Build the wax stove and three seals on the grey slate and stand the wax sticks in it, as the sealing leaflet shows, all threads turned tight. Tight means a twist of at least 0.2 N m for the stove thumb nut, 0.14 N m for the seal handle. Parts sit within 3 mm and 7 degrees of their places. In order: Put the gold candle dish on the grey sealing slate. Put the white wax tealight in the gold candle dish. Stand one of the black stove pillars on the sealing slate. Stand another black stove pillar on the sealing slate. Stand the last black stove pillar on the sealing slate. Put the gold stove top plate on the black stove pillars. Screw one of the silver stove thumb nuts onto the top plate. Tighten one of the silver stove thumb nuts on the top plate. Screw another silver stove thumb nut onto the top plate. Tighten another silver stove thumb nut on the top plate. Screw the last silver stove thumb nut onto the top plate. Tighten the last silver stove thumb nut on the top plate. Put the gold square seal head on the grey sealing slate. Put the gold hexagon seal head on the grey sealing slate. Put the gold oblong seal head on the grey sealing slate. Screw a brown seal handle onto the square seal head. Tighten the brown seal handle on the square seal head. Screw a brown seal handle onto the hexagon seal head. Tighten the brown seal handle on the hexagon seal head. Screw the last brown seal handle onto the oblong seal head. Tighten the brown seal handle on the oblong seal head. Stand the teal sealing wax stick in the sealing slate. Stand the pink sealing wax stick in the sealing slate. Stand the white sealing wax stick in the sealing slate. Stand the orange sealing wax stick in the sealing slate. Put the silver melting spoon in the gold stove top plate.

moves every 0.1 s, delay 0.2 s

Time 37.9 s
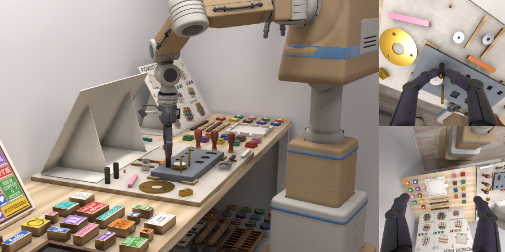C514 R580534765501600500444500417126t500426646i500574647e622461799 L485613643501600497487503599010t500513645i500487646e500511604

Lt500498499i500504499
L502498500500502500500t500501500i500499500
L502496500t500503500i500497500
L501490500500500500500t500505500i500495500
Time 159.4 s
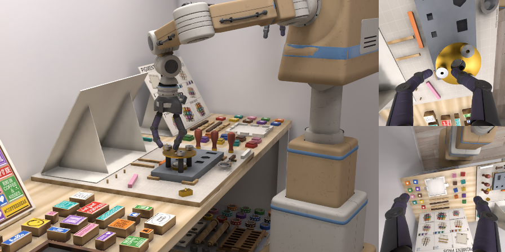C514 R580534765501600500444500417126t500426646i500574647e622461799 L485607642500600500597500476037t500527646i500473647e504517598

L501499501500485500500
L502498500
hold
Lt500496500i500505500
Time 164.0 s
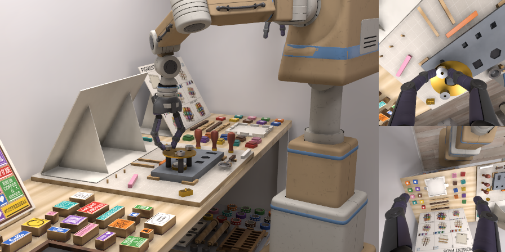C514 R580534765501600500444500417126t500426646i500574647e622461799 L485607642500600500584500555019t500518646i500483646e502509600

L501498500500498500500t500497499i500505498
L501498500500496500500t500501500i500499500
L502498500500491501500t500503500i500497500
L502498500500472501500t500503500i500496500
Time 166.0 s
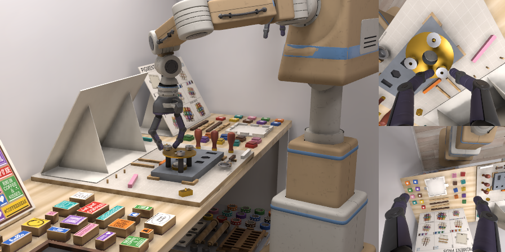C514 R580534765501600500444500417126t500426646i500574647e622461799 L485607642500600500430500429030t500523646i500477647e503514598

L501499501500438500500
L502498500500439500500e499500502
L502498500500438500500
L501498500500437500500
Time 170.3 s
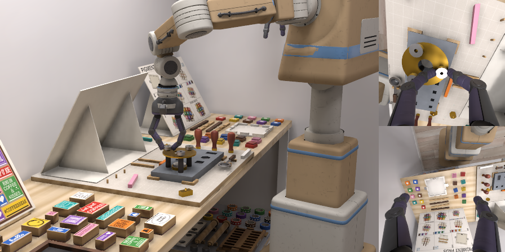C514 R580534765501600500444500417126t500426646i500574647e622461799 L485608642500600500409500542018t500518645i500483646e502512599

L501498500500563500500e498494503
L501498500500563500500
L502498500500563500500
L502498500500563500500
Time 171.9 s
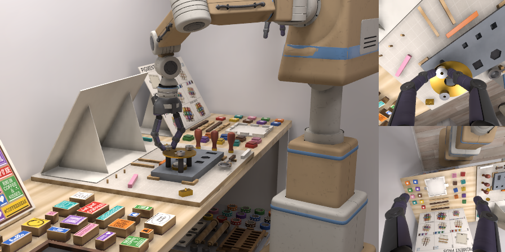C514 R580534765501600500444500417126t500426646i500574647e622461799 L485608642500600500581500559021t500519646i500481647e501508600

L501498500500452500500
L501498500500440500500
L502498501500439500500t500501500
L502498500500437500500t500501500i500499500
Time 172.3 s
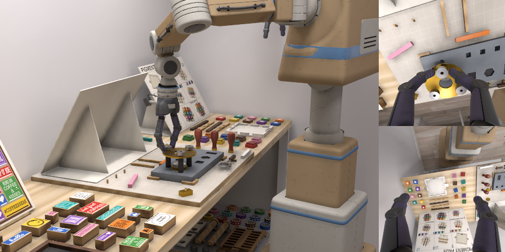C514 R580534765501600500444500417126t500426646i500574647e622461799 L485607642500600500527499596028t500522646i500478647e502510600

L501497501500438501500
L501498500499438500500e500501501
L502498500500438500500
L502498501500437500500
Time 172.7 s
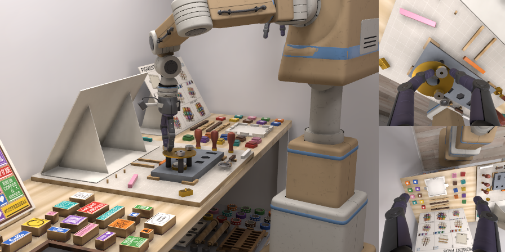C514 R580534765501600500444500417126t500426646i500574647e622461799 L485607642500600500453500588030t500523646i500477647e502511599

L501499500500439500500
L501498500500439500500
L501498500500438500500e499501502
L502498501500439500500
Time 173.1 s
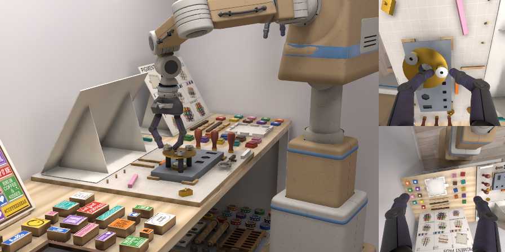C514 R580534765501600500444500417126t500426646i500574647e622461799 L485607642500600501400500508030t500523646i500477647e503513598

L502498501500439500500
L502499500500439500500
L501499500500439500500
L501498500500439500500
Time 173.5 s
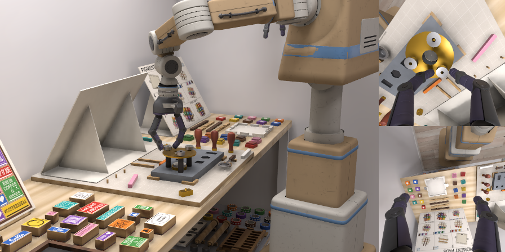C514 R580534765501600500444500417126t500426646i500574647e622461799 L485607642500600500423500437030t500523646i500477647e503514598

L501498500500439500500
L501498500500438500500e499501502
L502499500500438500500
L501498501500439500500
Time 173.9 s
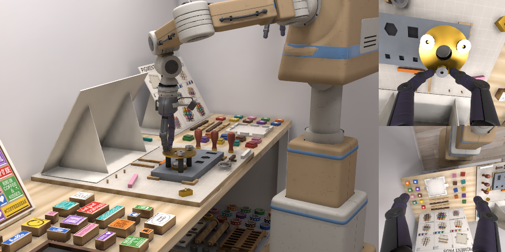C514 R580534765501600500444500417126t500426646i500574647e622461799 L485607642500600500511500401030t500523646i500477647e503515598

L502499500500439500500
L501499500500438500500
L502499500500439500500
L502499501500438500500e500500500
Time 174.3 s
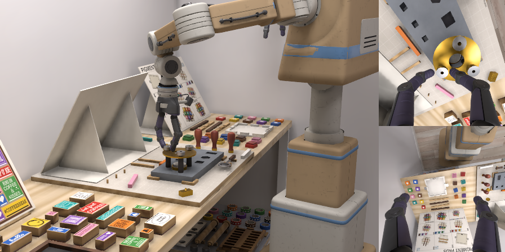C514 R580534765501600500444500417126t500426646i500574647e622461799 L485607642500600500583500444030t500523646i500477647e504517598

L502499501500442500500
L501498501500463500500
hold
L501498500500497501500
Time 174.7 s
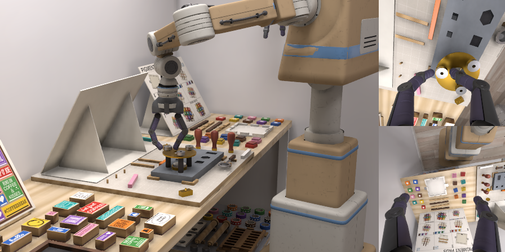C514 R580534765501600500444500417126t500426646i500574647e622461799 L485607642501600500600499507030t500523646i500477647e504517598

hold
hold
Lt500496500i500505500
hold
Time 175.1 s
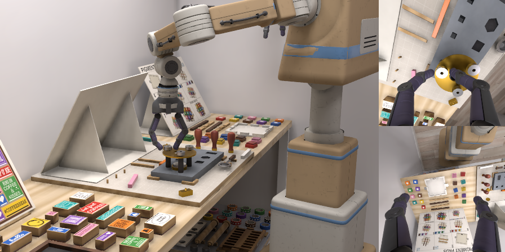C514 R580534765501600500444500417126t500426646i500574647e622461799 L485607642500600500600500508030t500523646i500477647e504517598

Lt500496500i500505500
Lt500496500i500505500
Lt500496500i500505500
Lt500496499i500507498
Lt500491496i500515494
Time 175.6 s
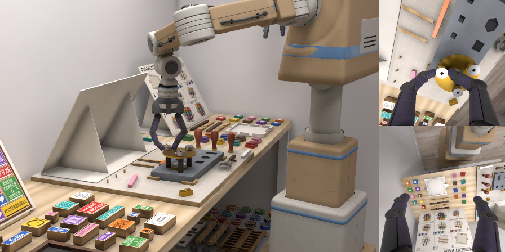C514 R580534765501600500444500417126t500426646i500574647e622461799 L485607642500600500600500507019t500518646i500483647e504517598

Lt500487494i500521490
L502499500500504500500
L502498500500525500500t500486495i500521491
L502498500500548500500
L502498500500559500500
L502498500500561500500
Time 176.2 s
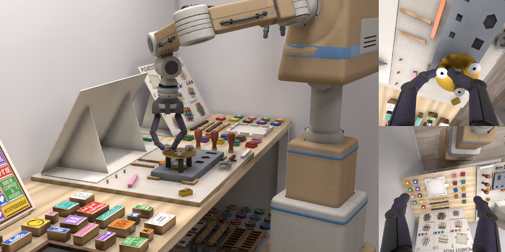C514 R580534765501600500444500417126t500426646i500574647e622461799 L485608642500600500596500474017t500518646i500484646e504517598

L501498500500562500500
L501498500500563500500e497494504
L501498500500562500500
L501498500500563500500
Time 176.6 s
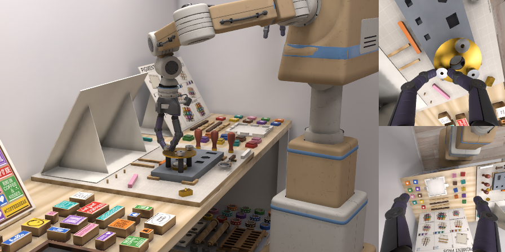C514 R580534765501600500444500417126t500426646i500574647e622461799 L485608642500600500542500409017t500517646i500483646e503516598

L501498500500562500500
L501498500500563500500
L501498500500563501500
L501498501500563501500
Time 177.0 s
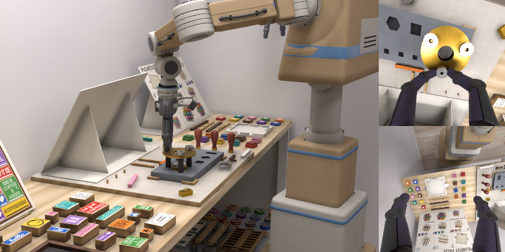C514 R580534765501600500444500417126t500426646i500574647e622461799 L485608642500600500456500410017t500517646i500483646e503515598

L501498501500563500500e497496505
L501498500500562500500
L501498500500562500500
L501498501500562501500
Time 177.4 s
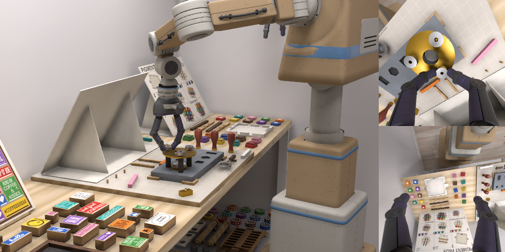C514 R580534765501600500444500417126t500426646i500574647e622461799 L485608642500600500402501479017t500517646i500483646e503513599

L501498501500563501500e498495503
L501498500500562500500
L501498500500563500500
L502498501500563500500
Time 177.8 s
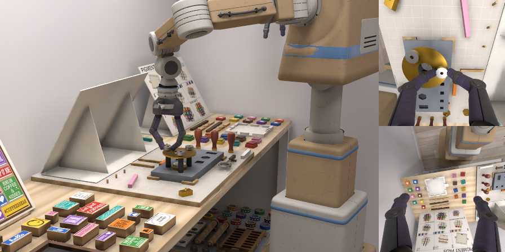C514 R580534765501600500444500417126t500426646i500574647e622461799 L485608642500600500415500553017t500517646i500483646e502512599

L502498500500563500500
L501498500500563500500e498493503
L501498500500562500500
L502498501500563500500
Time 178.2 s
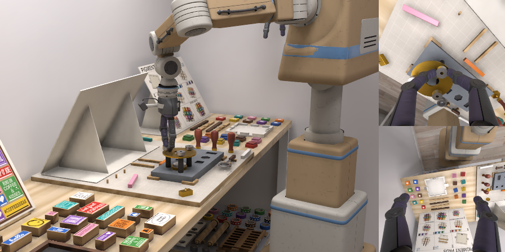C514 R580534765501600500444500417126t500426646i500574647e622461799 L485608642500600500488500599017t500517646i500483646e502510600

L502498500500564500500
L501498500501558500500
L501498500500537500500
L502498500500515500500
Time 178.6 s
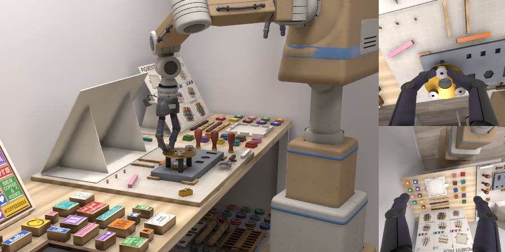C514 R580534765501600500444500417126t500426646i500574647e622462799 L485608642500600500570500572017t500517646i500483646e502509600

hold
hold
L501498500500499500500t500490496i500516494
L501498500500498500500t500496499i500506498
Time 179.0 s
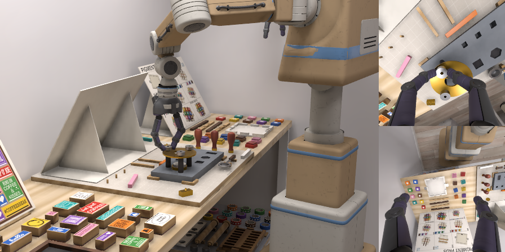C514 R580534765501600500444500417126t500426646i500574647e622462799 L485608642500600500584500554017t500517646i500483646e502509600

L502498500500496500500t500501500i500499500
L502498500500491501500t500503500i500497500
L502498500500472501500t500505500i500495500
L501498501500453500500
